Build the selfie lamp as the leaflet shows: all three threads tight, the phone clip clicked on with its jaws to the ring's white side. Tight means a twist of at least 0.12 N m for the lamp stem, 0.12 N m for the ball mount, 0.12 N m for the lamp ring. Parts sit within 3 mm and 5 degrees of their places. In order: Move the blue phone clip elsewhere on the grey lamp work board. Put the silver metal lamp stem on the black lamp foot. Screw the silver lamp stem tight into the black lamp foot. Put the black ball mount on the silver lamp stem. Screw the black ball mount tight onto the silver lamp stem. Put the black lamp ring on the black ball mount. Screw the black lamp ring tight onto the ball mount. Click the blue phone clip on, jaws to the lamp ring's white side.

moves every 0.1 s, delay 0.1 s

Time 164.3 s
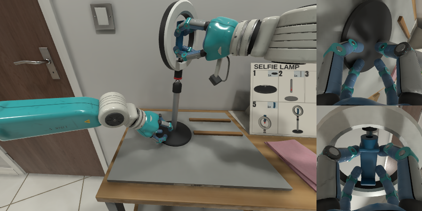C529 R514495338427501569450431447035t500474623i525500623m500523623r473500623e619492271 L504568333564566540502447585028t500521623i521500623m500479623r479500623e406521280 E503529

R501501500m497494498
R501501500m497494498
R500501500m497494498 Li508500502
R500502500m497494498
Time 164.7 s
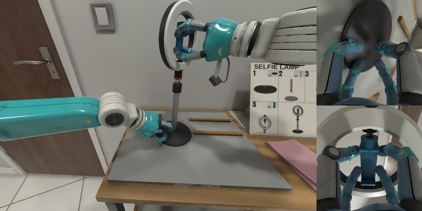C529 R514495338427500569450431447035t500474623i525500623m500523623r473500623e619493271 L504568333564566540502447585028t500521623i521500623m500479623r479500623e406521280 E503529

R501503501m497493498r507500498
R500499501m497493498
Rm497493498
Rm497493498
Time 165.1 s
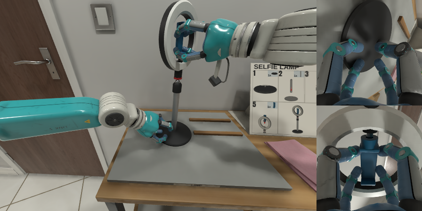C529 R514495338427500569450432447035t500475623i525500623m500523623r473500623e619493271 L504568333564566540502447585028t500521623i521500623m500479623r479500623e406521280 E503529

Rm497494498
Rm497494498
Rm497493498
Rm497493498 Li508500503
R501497500m497493498
R500495500m497493498
R500494500m497494497r506501498
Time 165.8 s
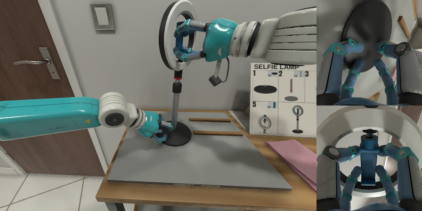C529 R514495338427501569450431447035t500475623i525500623m500523623r473500623e619493271 L504568333564566540502447585028t500521623i521500623m500479623r479500623e406521280 E503529

Rm497494497
Rm497494497
Rm497494498
Rm497494498
